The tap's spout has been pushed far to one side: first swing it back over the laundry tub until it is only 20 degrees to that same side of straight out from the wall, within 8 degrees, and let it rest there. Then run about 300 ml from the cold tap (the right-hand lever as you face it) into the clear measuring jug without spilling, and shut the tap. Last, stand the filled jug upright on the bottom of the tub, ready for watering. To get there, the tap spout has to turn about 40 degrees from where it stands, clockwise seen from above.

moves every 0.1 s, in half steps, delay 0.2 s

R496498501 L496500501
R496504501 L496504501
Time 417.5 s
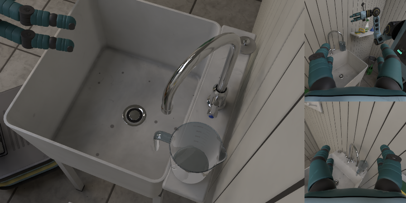C564 R469587329593529523528485405112t519434631i519566631m481566631r481434631e390640301 L406603446542507410410492457112t519566631i519434631m481434631r481566631e333656490

R496516501e500518500 L496516501e500518500
R496534501e500536500 L498534501e500536500
R498552501e497552503 L498552501e497550499
R498558501e495558504 L498560501e494554495
R498558501e495558504 L496558501e494554495
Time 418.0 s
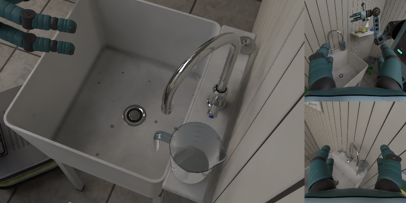C564 R469591329593529523528485405112t519434631i519566631m481566631r481434631e390645301 L406606446542507410410492457112t519566631i519434631m481434631r481566631e332661490

R496552499e498554501 L496554501e497552499
R496550499e500552500 L496550499e501552502
R496548501e501550497 L497548499e503552501
R496540501e506544494 L498540501e508548506
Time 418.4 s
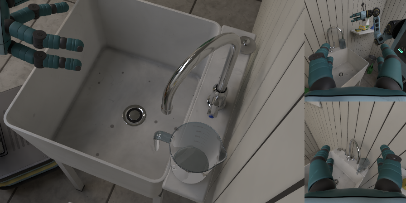C564 R469601329593529523528485405112t519434631i519566631m481566631r481434631e389655302 L406616446542507410410492457112t519566631i519434631m481434631r481566631e332670489

R496524501e508528493 L498526501e510534505
hold
hold
hold
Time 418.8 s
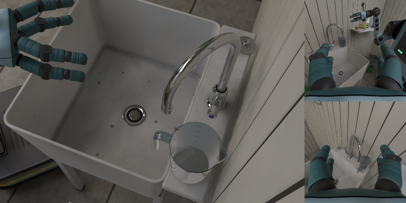C564 R469607329593529523528485405112t519434631i519566631m481566631r481434631e390660301 L406623446542507410410492457112t519566631i519434631m481434631r481566631e333677490

R505510496501496504500t500501500i500499500m500499500r500501500
R514526491501492508500t500504501i500494502m500494502r500506502 L496500501
R533552483502484518500t500504500i500496500m500496500r500504500
R545576477502478525500t500503501i500496501m500496501r500504501
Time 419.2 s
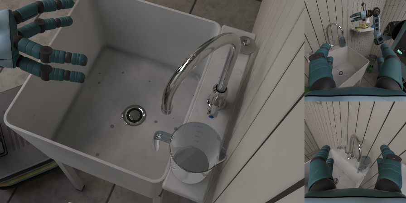C564 R470608329592530524529485405112t519435631i519565631m481565631r481435631e390660301 L406623446542507410410492457112t519566631i519434631m481434631r481566631e333677490

R554596470503478530500t500507502i500489503m500489503r500511503
R556606470501482531500t500509499i500493499m500493499r500507499
R554612470501490529500t500509498i500492498m500492498r500508498
R550616474500500527500t500507498i500495497m500495497r500505497
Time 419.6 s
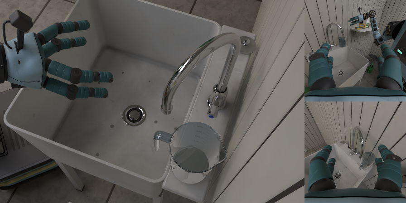C564 R478622325583543535542492410100t519441633i519557633m481557633r481443633e389661301 L406623446542507410410492457112t519566631i519434631m481434631r481566631e333677490

R548620479499512523500t500505500i500492499m500492499r500508499
R548616485497520518500t500510501i500489500m500489500r500511500
R556600499497520511500t500503500i500497500m500497500r500503500
R569576512498516507500t500507499i500491500m500491500r500509500
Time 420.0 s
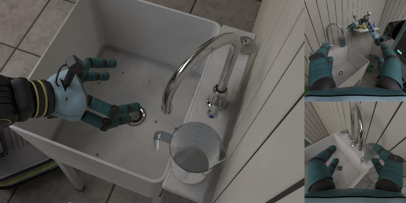C564 R487642321576555535543499410082t519451631i519549631m481549631r481451631e387662301 L406623446542507410410492457112t519566631i519434631m481434631r481566631e333677490

R579552523t500507500i500496500m500496500r500504500e544492505
R581538529t500505500i500496500m500496500r500504500e554486506
R567524527t500505500i500495500m500495500r500505500e549486508
R551514522t500505500
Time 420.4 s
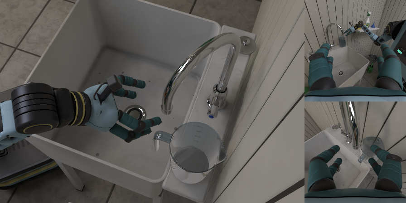C564 R500656323575559529535500406065t519460631i519541631m481541631r481459631e393660302 L406623446542507410410492457112t519566631i519434631m481434631r481566631e333677490

R529506512t500505500i500495500m500495500r500505500
R513500507t500505500i500495500m500495500r500505500
Rt500505500i500495500m500495500r500505500
Rt500505500i500495500m500495500r500505500
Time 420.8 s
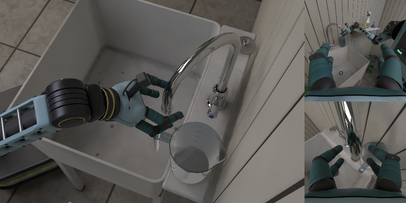C564 R508659326576559528535500406055t519465631i519537631m481537631r481463631e398659303 L406623446542507410410492457112t519566631i519434631m481434631r481566631e333677490

Rt500505500i500495500m500495500r500505500
Rt500505500i500495500m500495500r500505500
Rt500505500i500495500m500495500r500505500
R496496501t500505500i500494500m500494500r500506500
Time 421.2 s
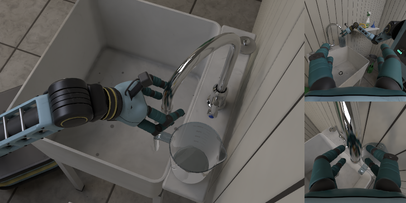C564 R509659326576559528535500406044t519471631i519531631m481531631r481469631e398659303 L406623446542507410410492457112t519566631i519434631m481434631r481566631e333677490

R494494502t500505500i500494500m500494500r500506500
Rt500505500i500494500m500494500r500506500
Rt500505500i500494500m500494500r500506500
Rt500505500i500494500m500494500r500506500
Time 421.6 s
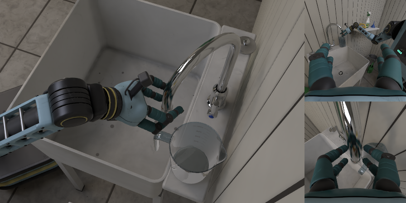C564 R509658326576559528535500406032t519477631i519525631m481525631r481475631e398659303 L406623446542507410410492457112t519566631i519434631m481434631r481566631e333677490

Rt500505500i500494500m500494500r500506500
Rt500505500i500494500m500494500r500506500
Rt500505500i500494500m500494500r500506500
Rt500505500i500494500m500499500r500506500
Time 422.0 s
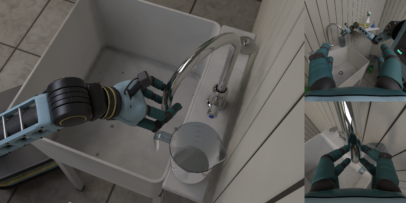C564 R508658326576559528535500406019t519483631i519518631m481519632r481482631e398659303 L406623446542507410410492457112t519566631i519434631m481434631r481566631e333677490

R497498503t500505500i500494500m500500499r500501499
R494498506t500505500i500494500
R487498519t500506500i500499499
R475498535500498500500t500504498i500491496m500489497r500511497
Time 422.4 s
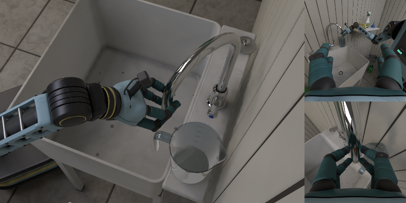C564 R508658326576559528535500406008t519489631i519513632m481519632r481484632e398659303 L406623446542507410410492457112t519566631i519434631m481434631r481566631e333677490

R463498556500496500500t500508495i500483492m500480493r500519493
R458498572500494500500t500512492i500476487m500473488r500525488
R458498585500492500500i500478488m500476489r500525488
R464498591502490499500i500480490e498516513
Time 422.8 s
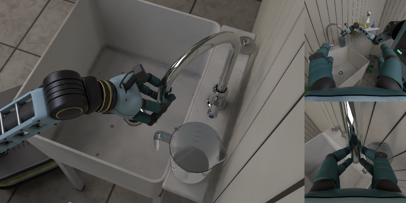C564 R504658332576559529536500407002t519492630i519510631m481516631r481485631e395660303 L406623446542507410410492457112t519566631i519434631m481434631r481566631e333677490

R469496594501490497500i500482490m500479491
R476496591501490497500i500483491m500481493
R483496579
R488496561503492495500
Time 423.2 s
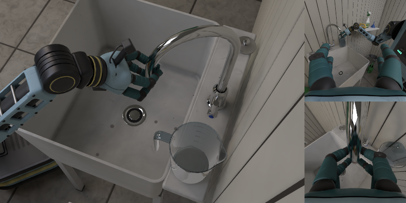C564 R499659347574560531539500408000t520492630i519507630m481513629r481483632e397662305 L406623446542507410410492457112t519566631i519434631m481434631r481566631e333677490

R491496537
Rm500484495r500528486
hold
R493496504
